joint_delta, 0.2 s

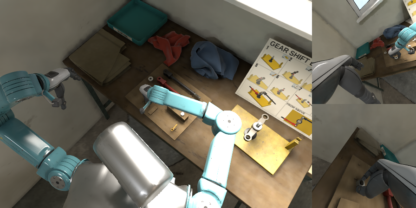R joints 107 13 -87 95 65 -65 44, 559 77 845, 0 0 -100, 72 69 0, 8, tips 15 31 124, 15 63 125, 6 44 67. L joints 159 61 -71 115 110 -115 59, 378 278 1161, 0 0 -100, -100 0 0, 96, tips 15 12 123, 21 -106 124, 4 -106 125. Torso joints 133. Base. Camera 76 -144 1830, 43 16 -89, 24 -97 -5

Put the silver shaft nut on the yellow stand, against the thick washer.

R517516519508531488474492t501509498i501491498m500500498 L500499500500500500501500 B500500500
